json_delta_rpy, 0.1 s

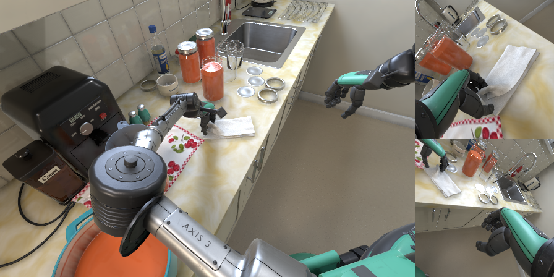R 440 -120 165, -1 0 -100, 99 14 -1, 36, tips 15 21 124, 21 72 125, 4 72 125, -13 73 122, -27 75 109. L 621 227 26, 0 1 -100, -80 60 0, 44, tips 15 -17 125, 21 -77 126, 4 -77 125, -13 -77 121, -27 -79 109. Camera 99 322 576, 64 -11 -76, -25 -97 -7

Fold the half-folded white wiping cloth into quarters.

{"left": {"position": {"x": 0.1, "y": -0.1, "z": 10.5}, "rotation": {"roll": -0.1, "pitch": 0.1, "yaw": 0.6}}}
